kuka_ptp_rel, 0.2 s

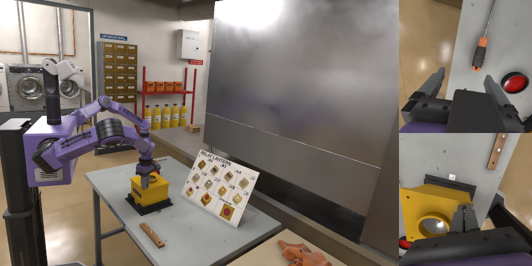R joints 125 27 47 107 -44 -70 -54, 466 -112 150, 0 0 -100, -71 -70 0, 8. L joints 125 45 8 69 -21 -65 31, 538 521 93, 0 0 -100, 41 -91 0, 94. Torso joints 742. Base. Camera 300 -1344 809, 32 90 -28, 95 -31 8

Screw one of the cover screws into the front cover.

R: PTP_REL {A1 3.27, A2 -3.19, A3 -3.96, A4 -0.08, A5 3.54, A6 4.12, A7 19.14}
R: GRIP(0.0)
L: PTP_REL {A1 0.05, A2 -0.04, A3 0.00, A4 -0.03, A5 0.05, A6 -0.11, A7 0.04}
